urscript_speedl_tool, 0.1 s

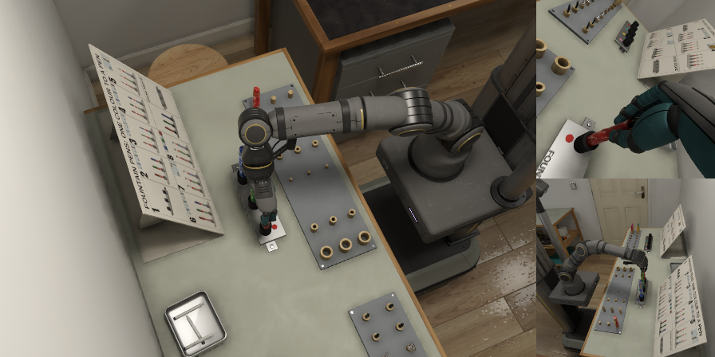R 35 1183 481, 0 100 0, 16 0 -99, 5, tips 13 30 104, 17 50 105, 3 47 105. Base. Camera 2148, 3 90 43, 100 -3 0

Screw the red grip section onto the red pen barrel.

speedl(in_tool([0.005, -0.001, 0.001, 0.00, 0.00, 0.63]), a=5)
rq_move(255)
set_thumb([0.000, 0.000, 0.000])
set_index([0.000, 0.000, 0.000])
set_middle([0.000, 0.000, 0.000])
set_base([0.000, 0.000, 0.00])
